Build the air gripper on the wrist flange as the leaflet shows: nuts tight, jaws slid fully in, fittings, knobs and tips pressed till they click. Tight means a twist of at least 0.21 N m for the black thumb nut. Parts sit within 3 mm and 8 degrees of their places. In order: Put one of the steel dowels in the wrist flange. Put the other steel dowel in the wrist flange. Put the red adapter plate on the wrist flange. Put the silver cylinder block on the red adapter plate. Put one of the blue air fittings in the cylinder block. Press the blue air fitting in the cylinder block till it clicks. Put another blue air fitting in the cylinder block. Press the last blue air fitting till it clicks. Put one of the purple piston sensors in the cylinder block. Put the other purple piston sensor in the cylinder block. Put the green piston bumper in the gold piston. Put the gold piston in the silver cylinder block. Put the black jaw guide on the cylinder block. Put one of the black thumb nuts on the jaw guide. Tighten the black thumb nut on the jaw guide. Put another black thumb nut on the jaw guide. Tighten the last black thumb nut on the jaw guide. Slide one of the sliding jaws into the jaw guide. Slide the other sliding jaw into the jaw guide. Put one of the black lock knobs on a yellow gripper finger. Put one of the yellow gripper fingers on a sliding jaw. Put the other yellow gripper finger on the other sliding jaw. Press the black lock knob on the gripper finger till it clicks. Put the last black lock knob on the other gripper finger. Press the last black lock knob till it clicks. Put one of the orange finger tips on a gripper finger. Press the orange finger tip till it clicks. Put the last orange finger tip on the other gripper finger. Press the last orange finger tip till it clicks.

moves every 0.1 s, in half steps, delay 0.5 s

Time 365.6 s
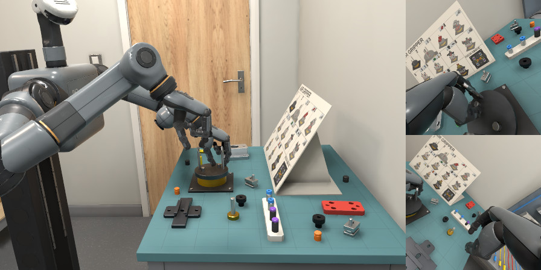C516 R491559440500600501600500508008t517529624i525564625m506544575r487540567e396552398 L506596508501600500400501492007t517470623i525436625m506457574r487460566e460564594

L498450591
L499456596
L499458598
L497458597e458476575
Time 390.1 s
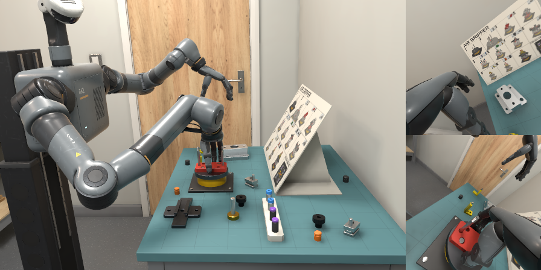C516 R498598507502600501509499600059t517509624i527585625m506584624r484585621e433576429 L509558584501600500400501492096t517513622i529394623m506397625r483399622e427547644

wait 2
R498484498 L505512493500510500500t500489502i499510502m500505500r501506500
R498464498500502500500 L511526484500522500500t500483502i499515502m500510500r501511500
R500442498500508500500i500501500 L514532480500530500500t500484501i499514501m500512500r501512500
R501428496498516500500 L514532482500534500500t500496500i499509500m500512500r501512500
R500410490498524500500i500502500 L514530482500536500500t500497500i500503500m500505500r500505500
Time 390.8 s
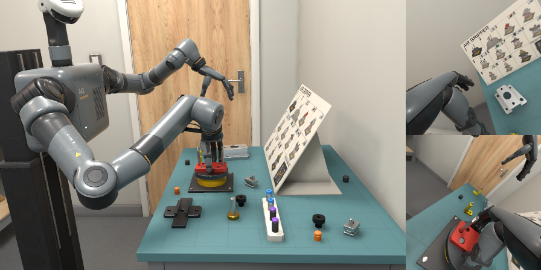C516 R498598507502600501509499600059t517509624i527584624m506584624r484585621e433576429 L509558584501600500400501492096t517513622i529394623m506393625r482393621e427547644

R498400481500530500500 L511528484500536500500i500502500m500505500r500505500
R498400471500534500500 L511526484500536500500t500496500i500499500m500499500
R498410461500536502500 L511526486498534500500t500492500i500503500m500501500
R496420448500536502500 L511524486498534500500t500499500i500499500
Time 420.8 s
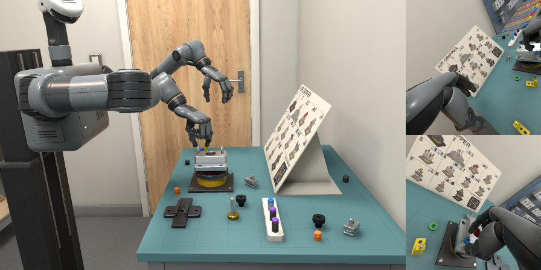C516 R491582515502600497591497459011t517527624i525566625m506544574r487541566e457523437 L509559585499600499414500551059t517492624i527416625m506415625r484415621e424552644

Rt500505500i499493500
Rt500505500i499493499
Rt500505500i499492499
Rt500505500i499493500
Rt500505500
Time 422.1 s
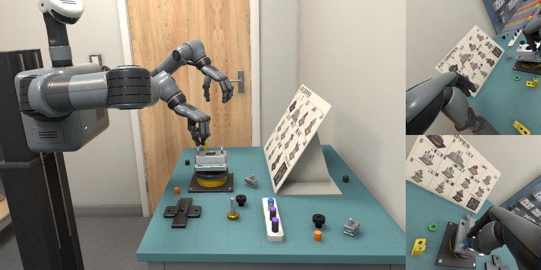C516 R491582515502600497591497459000t517539624i524551625m506544574r487541566e457523437 L509559585499600499414500551059t517492624i527416625m506415625r484415621e424552644

R500510500r500500497
R500512500m500500497r500500497
R498516500m500500498
R498520500t501509497i499491497
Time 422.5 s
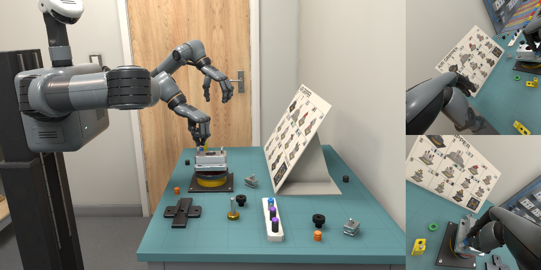C516 R491583515502600497591497459000t516540624i524551625m506544574r487541566e457523437 L509559585499600499414500551059t517492624i527416625m506415625r484415621e424552644

R498524500t502514495i499486494m500500497r500501498
R498528498t502513495i499488495m500500497r500500497
R498532498t502507497i499493497m500500497r500501497
R496536497t503510496i499490496
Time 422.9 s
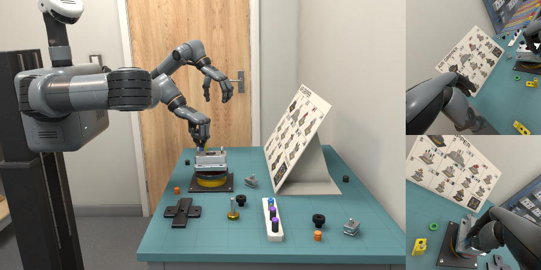C516 R491584516503600497591496458000t516540624i524551625m506544570r487541562e457524437 L509559585500600499414500551059t517492624i527416625m506415625r484415621e424552644

R496540499t503513496i499488495m500500498r500501498
R496546499
R506502499500500500500t503505499i500497499
Rt502501500i500501500m500500503r500499503
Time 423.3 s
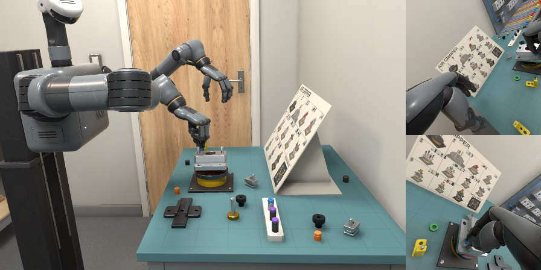C516 R491585516504600497591495458000t515541623i524549624m506544567r487541560e457524437 L509559585500600499414500551059t517492624i527416625m506415625r484415621e424552644

Ri500499500m500500506r500499505
R500504500500500502500t504515495i499485493m500500503r500499503
Rm500500498r500501499
Rm500500497r500500497
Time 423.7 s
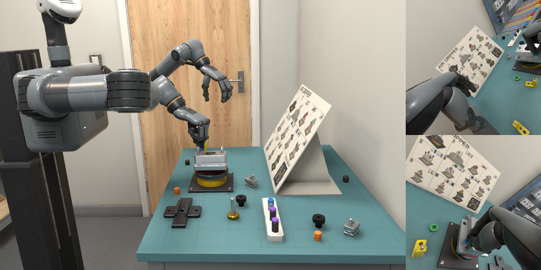C516 R491585516505600497591494458000t515542623i524548624m506544565r487542558e457525437 L508558585500600499414500551059t517492624i527416625m506415625r484415621e424552644

R502502498m500500497r500500497
R502498498i499488494m500500497r500501497
R502490498
R500482498m500501498
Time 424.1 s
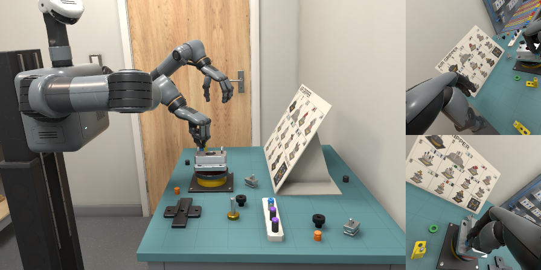C516 R492585516505600497591494458000t514541623i523547624m506544569r487541561e457525437 L509559585500600499414500551059t517492624i527416625m506415625r484415621e424552644

R500482500t504512496i499492496
hold
Rt504513496i499490496
hold
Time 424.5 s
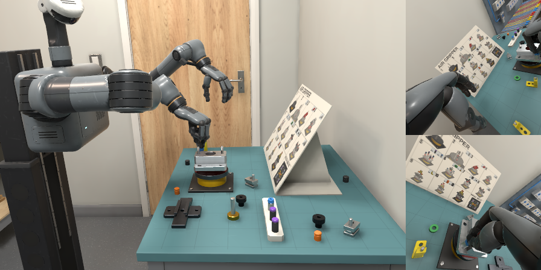C516 R492584516505600497591495458000t513541623i523546623m506544565r487542557e457524437 L509559585499600499414500551059t517492624i527416625m506415625r484415621e424552644

Rt504511496i499490495
Rt503498501i500502501m500499503r500499502
Rt503499500m500499506r500498505
Rt503502499i500499499m500499506r500499505
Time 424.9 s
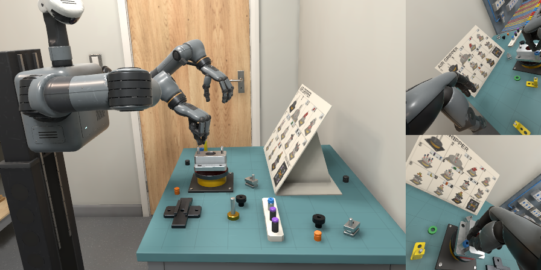C516 R492582516505600497591495458000t513542623i524548624m506545563r486543557e457524437 L509559585499600499414500551059t517492624i527416625m506415625r484415621e424552644

Rt502501500i500499500m500500505r500499505
Rt502502499m500500504
R500498498t502501500i500502501r500500502
R500484498t502498500i501505501m500500502r500500502
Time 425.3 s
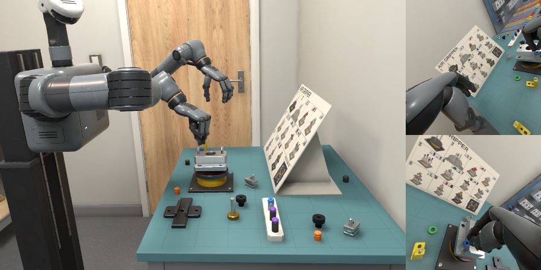C516 R492582516505600497591495458000t514542623i524550625m506544565r487542558e457524437 L509559585499600499414500551059t517492624i527416625m506415625r484415621e424552644

R503470495t501489500i501513501m500500502r500500502
R515466476t502484500i502518500m500500502r500500502
R530474453500498500500t501485500i502516500e475482460
R544490431502498502500m500500501e464486444
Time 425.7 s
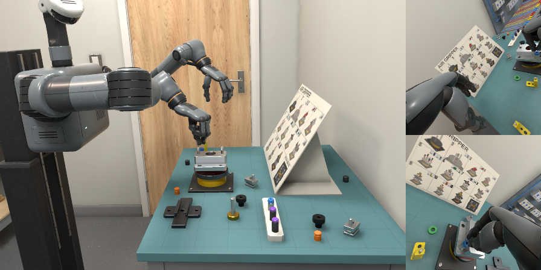C516 R492582516505600497591495458000t514540623i524549625m506544572r487540564e457523437 L509559585499600499414500551059t517492624i527416625m506415625r484415621e424552644

R553506417502498502500t500497500i500503500e459494441
R559516412502496502500
R559518412
R559518412502498502500
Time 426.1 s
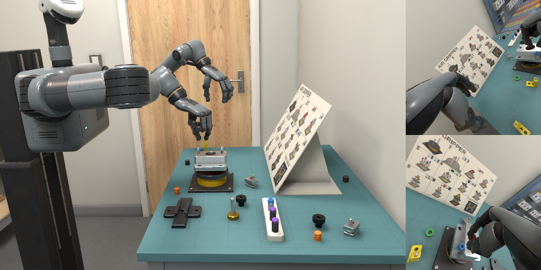C516 R495576512505600497591494459009t516529624i525564625m506544574r487541566e454520432 L509559585499600499414500551059t517492624i527416625m506415625r484415621e424552644

R558516414502496502500
R559516412e467502469
R559516412502496500500e472498476
R559516412502496500500
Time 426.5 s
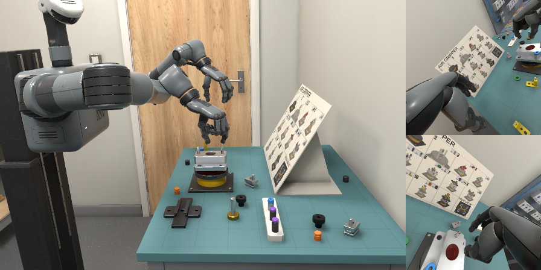C516 R506578495503600498592496461017t516523624i526569625m506544575r487541566e445520420 L509559585499600499414500551059t517492624i527416625m506415625r484415621e424552644

R559518412502496502500
R555520417
R552522423500498500500
R541534439
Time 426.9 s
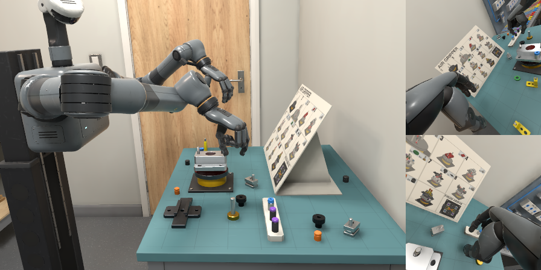C516 R519581476502600499593498463017t516523624i526569625m506544575r487541566e438521413 L509559585499600499414500551059t517492624i527416625m506415625r484415621e424552644

R529544459
R516546479
R507538493e507512505
R500524500
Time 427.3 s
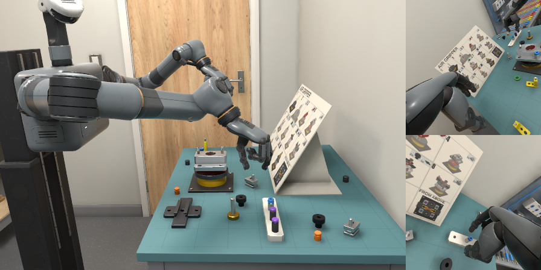C516 R531586458500600500594500465017t516523624i526569625m506544575r487541566e436523411 L509559585499600499414500551059t517492624i527416625m506415625r484415621e424552644

hold
hold
R500500500
R500502500502498500500
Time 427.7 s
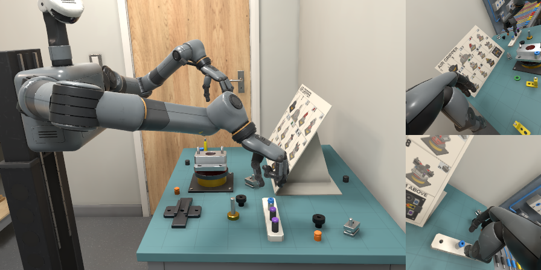C516 R537595450500600500594500466017t516523624i526569625m506544575r487541566e437527411 L509559585499600500414500551059t517492624i527416625m506415625r484415621e424552644

R498516502
R496530499502498502500
R496536499
R500530500
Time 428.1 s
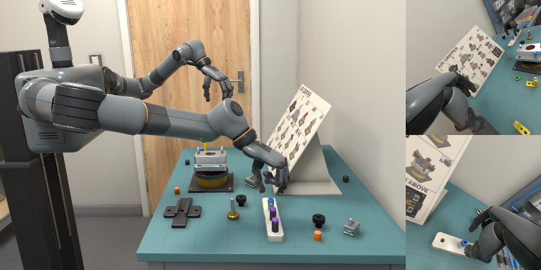C516 R537596450500600500594499466017t516523624i526569625m506544575r487541566e437527411 L509559585499600500414500551059t517492624i527416625m506415625r484415621e424552644

R500518500
hold
hold
hold
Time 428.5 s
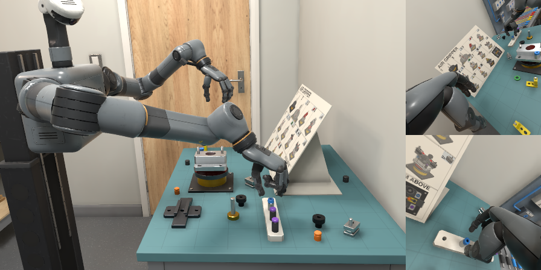C516 R536601450499600501594501467017t516523624i526569625m506544575r487541566e437529411 L509559585499600499414500551059t517492624i527416625m506415625r484415621e424553644

R500500500
Rt500506500i499494500
hold
Rt500506500i499494500
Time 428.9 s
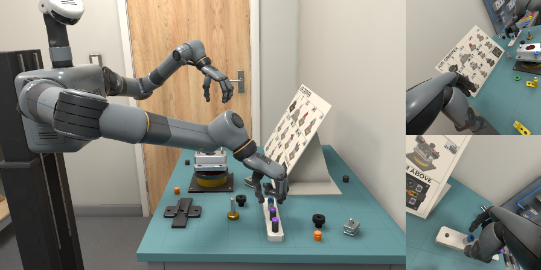C516 R536604450499600501594501467017t516523624i526569625m506544575r487541566e437531412 L509559585499600499414500551059t517492624i527416625m506415625r484415621e424553644

Rt500505500i499494500
Rt500504500i499494500
Rt500504500i499493500
Rt501502499i500496498
Rt501509497i499490496m500500498r500500499
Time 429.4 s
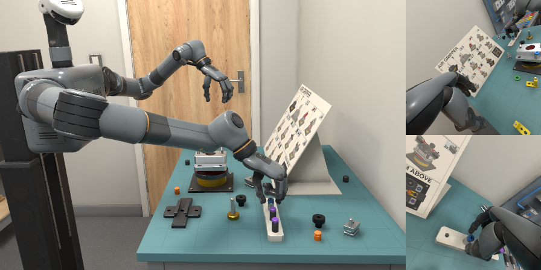C516 R536604450499600501594501467008t516529624i525564625m506544575r487541566e437531412 L509559585499600499414500551059t517492624i527416625m506415625r484415621e424553644

Rt502516495i499484493m500500497r500500497
Rt503519494i499482493m500500497
Rt503516495i499485494m500500497r500500497
Rt503508498i500494498m500500497r500500497
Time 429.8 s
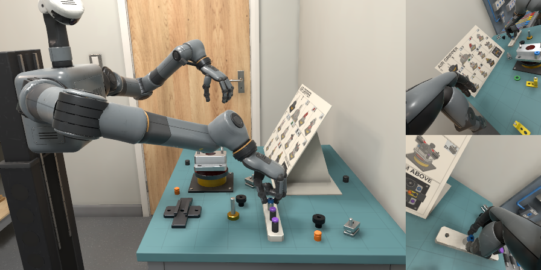C516 R536604450499600501594501467004t516531624i525559626m506544575r487541566e437531412 L509559585499600499414500551059t517492624i527416625m506415625r484415621e424553644

Rt503507498m500500497
Rt501504499i500496498m500500497r500500497
Rt500505499i499495498m500500497
Rt500504499i500496499
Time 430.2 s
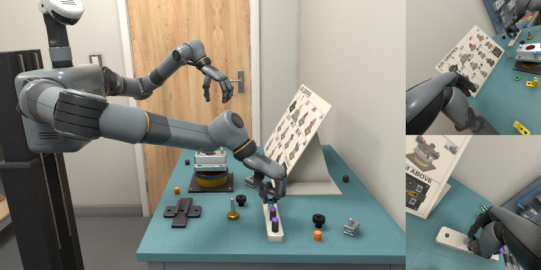C516 R536604450499600501595501467000t515535623i524555624m506544571r487541563e437531412 L509559585499600499414500551059t517492624i527416625m506415625r484415621e424553644

Rt500497500i500505501m500500502r500500502
Rt500488501i502515502m500500506r500499506
Rt500484502i502519503m500500506
Ri502518502m500500505r500500505
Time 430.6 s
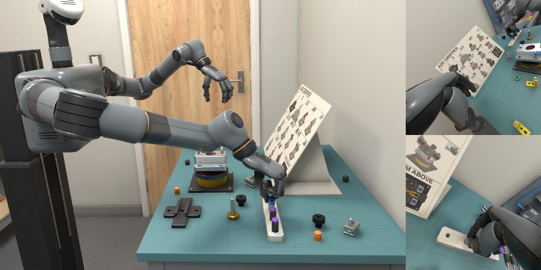C516 R536604451499600501595501467000t517540622i524550622m506544567r487541560e437531412 L509559585499600499414500551059t517492624i527416625m506415625r484415621e424553644

Ri501508501m500500503
Ri500502500
hold
hold
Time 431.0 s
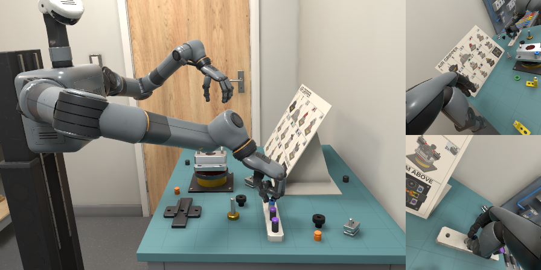C516 R536604450499600501594501467007t517530623i525562624m506544572r487540564e437531412 L509559585499600499414500551059t517492624i527416625m506415625r484415621e424553644

hold
Rt500504500i500498500
Rt500506500i500495500
R498500500
Rt500505500i500495500
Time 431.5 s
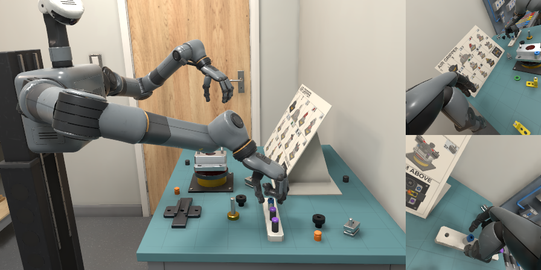C516 R536604450499600501594501467017t517523624i526570625m506544575r487540567e437531412 L509559585499600499414500551059t517492624i527416625m506415625r484415621e424553644

R500500498t500504500i500495500
Rt499504500i499495500
Rt499504500i499495500
Rt500502500
Rt501507498i499493497m500500499r500500499
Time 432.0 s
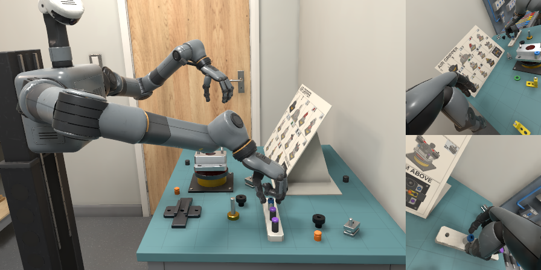C516 R536604450499600501594501467008t517529624i525565625m506544575r487540567e437531411 L509559585499600499414500551059t517492624i527416625m506415625r484415621e424553644

Rt502515495i499486494m500500497r500500497
Rt503521492i498481491
Rm500500497r500500497
Rt505519493i498481492m500500497r500500497
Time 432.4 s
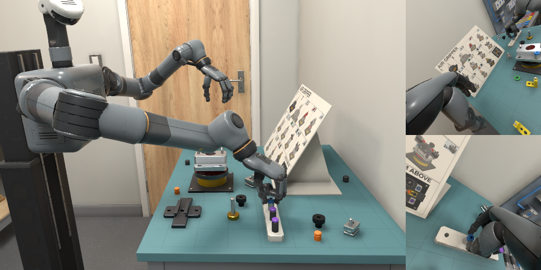C516 R536604450499600501594501467003t516532624i525560626m506544575r487540567e437531411 L509559585499600499414500551059t517492624i527416625m506415625r484415621e424553644

Rm500500497r500500497
Rt507518494m500500497r500500497
hold
R497498504m500500497r500501497
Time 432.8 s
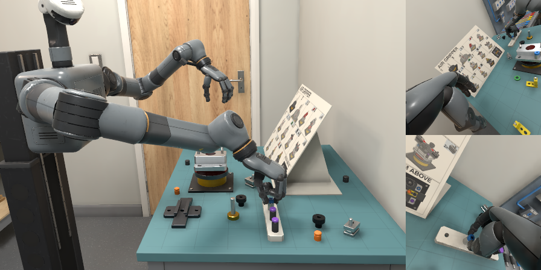C516 R536604450499600501594501467000t514535623i525558624m506544572r487540564e437531411 L509559585499600499414500551059t517492624i527416625m506415625r484415621e424553644

R495496505
R497494504t507519493m500500497r500501498
R498490500
R498486500t507519493m500501498r500501499
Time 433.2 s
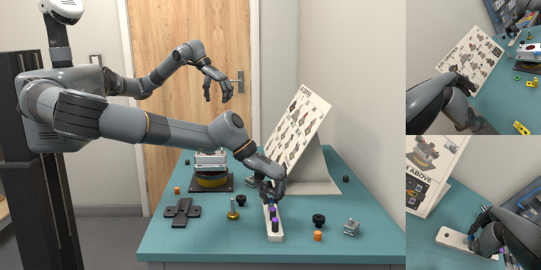C516 R536604450499600501594501467000t514535623i525558624m506544568r487540560e437531411 L509559585499600499414500551059t517492624i527416625m506415625r484415621e424553644

R498484500
R498484502
R500480500
R500468500
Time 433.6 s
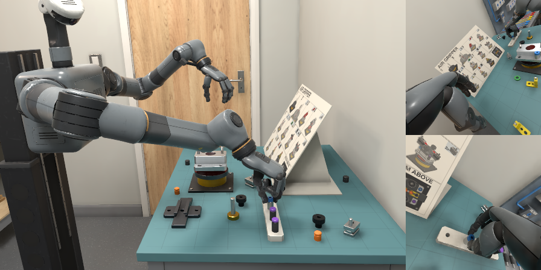C516 R536603451499600501594501467000t515535623i525558624m506544565r487542558e437530411 L509559585499600499414500551059t517492624i527416625m506415625r484415621e424553644

R495456503e495474497
R486446520
R474440540502498502500
R459444561500496502500
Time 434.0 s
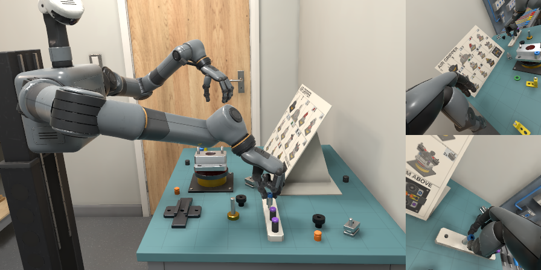C516 R535599451499600501594501467000t515535623i525558624m506545564r486542557e436529411 L509559585499600499414500551059t517492624i527416625m506415625r484415621e424553644

R447454579t508519493r500501499
R443460589500496500500
R441462590500494500500e512482513
R441462590500494502500e517478518
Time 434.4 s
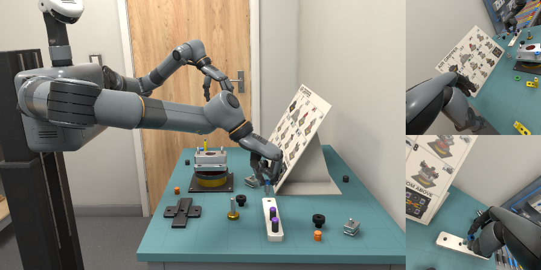C516 R533589455499600501595501468000t515535623i525558624m506545564r486542557e435523410 L509559585499600499414500551059t517492624i527416625m506415625r484415621e424552644

R443464589500496502500e522478523
R444470587500496502500
R449480580500496500500
R462508560
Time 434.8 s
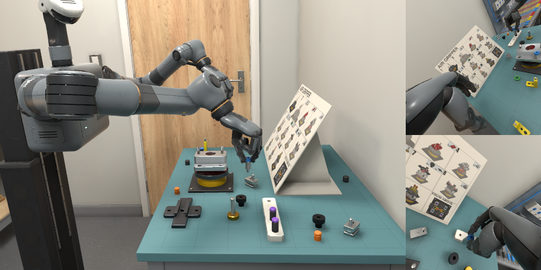C516 R521579472499600501596501471001t517535623i525559625m506545564r486543556e436520411 L509559585499600499414500551059t517492624i527416625m506415625r484415621e424552644

R476532538500498502500
R488540518
R497534505
R500518500
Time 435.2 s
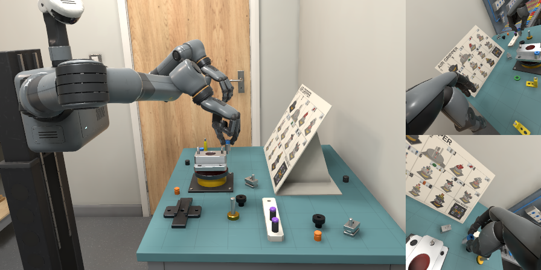C516 R509573491499600501596501474001t517535623i525559625m506545564r486543556e441517416 L509559585499600499414500551059t517492624i527416625m506415625r484415621e424552644

R500506500
hold
hold
R498508498500500498500
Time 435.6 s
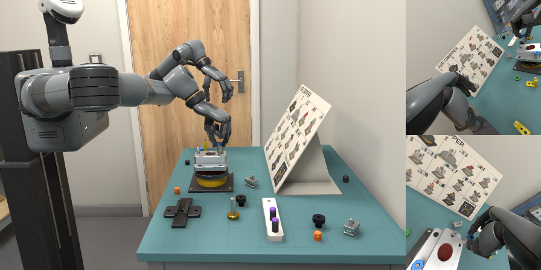C516 R506580496498600500597502474001t517535623i525559625m506545564r486543556e444520419 L509559585499600500414500551059t517492624i527416625m506415625r484415621e424552644

R499518496501500496500
R499520496501500496500
R501516496501500496500
R500510498
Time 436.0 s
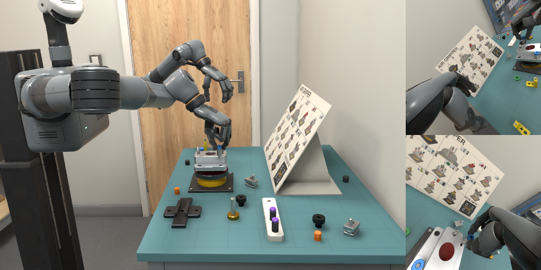C516 R506580496498600501597502474001t517535623i525559625m506545564r486543556e444520419 L509559585499600499414500551059t517492624i527416625m506415625r484415621e424552644

hold
hold
hold
R498500500
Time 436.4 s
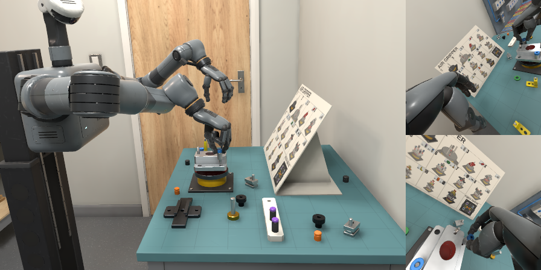C516 R506584495501600501597500475001t517535623i525559625m506545564r486543556e444523418 L509559585499600499414500551059t517492624i527416625m506415625r484415621e424552644

hold
R498502500
hold
R500502500
R500502500
R500502500
R500502500500500498500
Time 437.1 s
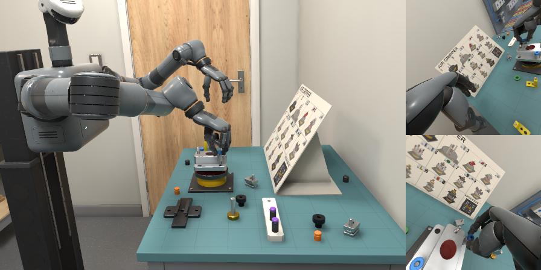C516 R505585495501600501597499474001t517535623i525559625m506545564r486543556e443523418 L509559585499600499414500551059t517492624i527416625m506415625r484415621e424552644

R500502500
R500504500
R500508500
R500510500
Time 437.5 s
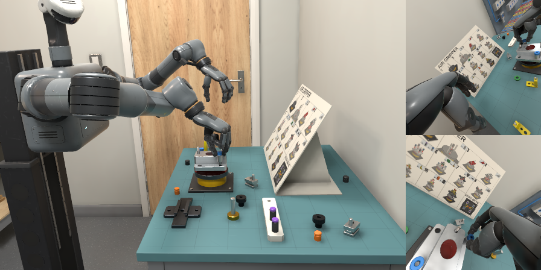C516 R505585495501600501597499475001t517535623i525559625m506545564r486543556e443523418 L509559585499600499414500551059t517492624i527416625m506415625r484415621e424552644

R500510500
R498510500t504519493i498480491
R498506500
hold
